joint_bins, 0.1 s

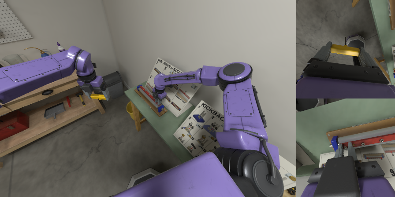R joints 111 41 45 90 -53 -71 -48, 544 -262 89, 0 0 -100, 96 26 0, 18. L joints 121 23 64 82 88 100 -5, 546 93 287, 0 1 -100, -43 -90 -1, 83. Torso joints 838. Base. Camera 123 -27 690, 61 -22 -76, -35 -94 0

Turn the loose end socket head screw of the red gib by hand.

125 130 133 128 126 124 85 48 128 128 128 128 128 128 128 199 128 128 128 128
